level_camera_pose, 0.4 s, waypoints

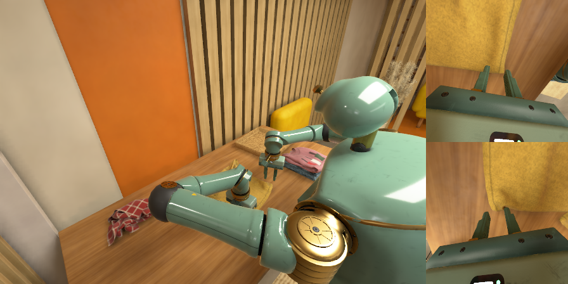R 241 654 761, 0 100 -1, -91 0 41, 32. L 75 662 543, 5 100 5, 75 -1 -66, 32. Base. Camera 1477, -3 50 87, 100 6 0
R560664440500600499409500541032 L519665386505600505575499434032 B500500500

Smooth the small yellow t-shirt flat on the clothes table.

R560665440500600499409500541032 L519667385505600505575499434032
